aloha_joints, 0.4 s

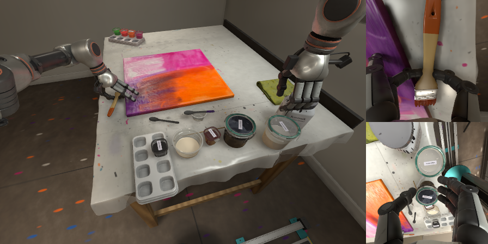R joints 119 55 -109 101 -73 92 37, 499 -297 203, 0 0 -100, -99 -10 0, 44, tips 0 -32 145, 23 30 146, 0 30 146, -23 30 146. L joints 91 31 -117 40 -57 75 88, 719 320 7, -2 -20 -98, 7 98 -20, 16, tips 0 20 128, 23 -92 138, 0 -15 130, -23 -93 137. Torso joints 649. Base. Camera 128 1 516, 66 1 -75, 1 -100 0
[1.594, 0.550, -2.040, 0.700, -0.988, 1.301, 1.533, 0.13, 0.000, 0.020, 0.128, 0.023, -0.092, 0.138, 0.000, -0.015, 0.130, -0.023, -0.093, 0.137, 2.081, 0.958, -1.904, 1.757, -1.271, 1.609, 0.653, 0.35, 0.000, -0.032, 0.145, 0.023, 0.030, 0.146, 0.000, 0.030, 0.146, -0.023, 0.030, 0.146, 0.649, 0.000, 0.000, 0.000]

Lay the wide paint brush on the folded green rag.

[1.613, 0.556, -2.039, 0.713, -0.991, 1.315, 1.542, 0.01, 0.000, 0.014, 0.126, 0.023, -0.083, 0.143, 0.000, -0.005, 0.125, -0.023, -0.084, 0.142, 2.081, 0.959, -1.904, 1.758, -1.271, 1.609, 0.654, 0.35, 0.000, -0.032, 0.145, 0.023, 0.030, 0.146, 0.000, 0.030, 0.146, -0.023, 0.030, 0.146, 0.649, 0.000, 0.000, 0.000]
